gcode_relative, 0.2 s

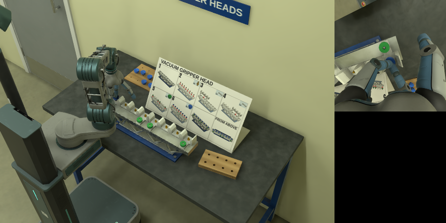R 381 -1 162, 0 0 -100, 91 42 0, 0, tips 0 -5 157, 98 0 155, 0 7 157, -99 0 155. Base. Camera -648 -1170 1579, 55 44 -71, 60 -80 -3

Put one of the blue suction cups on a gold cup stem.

G91 G1 X-0.4 Y0.2 Z-2.6
M100 (ring) 1.0 0.0 0.4
